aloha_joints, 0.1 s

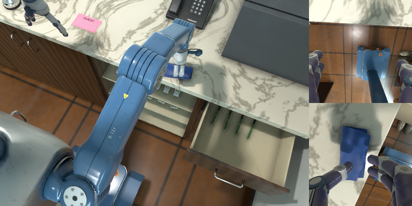R joints 121 5 67 -5 -53 156, 660 -273 276, 1 -3 -100, -93 -38 0, 25, tips 0 -22 146, 12 20 146, -12 20 146. L joints 154 0 97 0 -55 90, 546 225 422, 0 0 -100, 0 -100 0, 126, tips 0 75 145, 12 -74 147, -12 -74 147. Torso joints 768. Camera 108 -401 1208, 36 15 -92, 40 -92 0
[2.682, 0.001, 1.699, -0.001, -0.967, 1.571, 1.00, 0.000, 0.075, 0.145, 0.012, -0.074, 0.147, -0.012, -0.074, 0.147, 2.118, 0.089, 1.167, -0.087, -0.923, 2.728, 0.20, 0.000, -0.022, 0.146, 0.012, 0.020, 0.146, -0.012, 0.020, 0.146, 0.768]

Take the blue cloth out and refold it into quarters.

[2.682, 0.001, 1.698, -0.001, -0.967, 1.571, 1.00, 0.000, 0.075, 0.145, 0.012, -0.074, 0.147, -0.012, -0.074, 0.147, 2.087, 0.073, 1.144, -0.076, -0.948, 2.881, 0.20, 0.000, -0.022, 0.145, 0.012, 0.020, 0.146, -0.012, 0.020, 0.146, 0.768]
